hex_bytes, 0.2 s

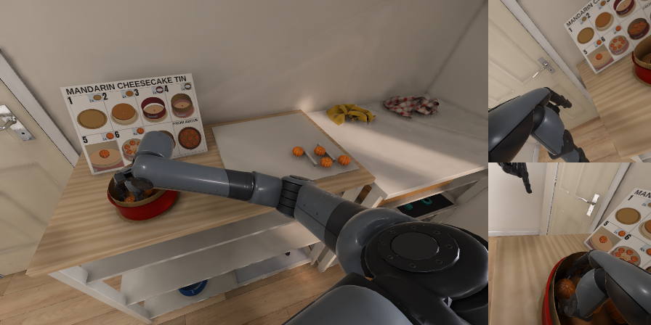R -332 473 348, -14 95 -26, -85 2 53, 20, tips 16 21 123, 26 70 125, 6 45 64, -14 43 56. L -577 363 190, 0 100 0, 47 0 -88, 66, tips 17 11 123, 28 -100 125, 6 -44 75, -13 -40 67. Base. Head -28 43. Camera 516, 0 68 73, 100 0 0

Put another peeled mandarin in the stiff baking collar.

800800800800800800F287F87D380D80082580F8008008008008008008008008008008008004E2800800800800800800800800800800800800800800800800800
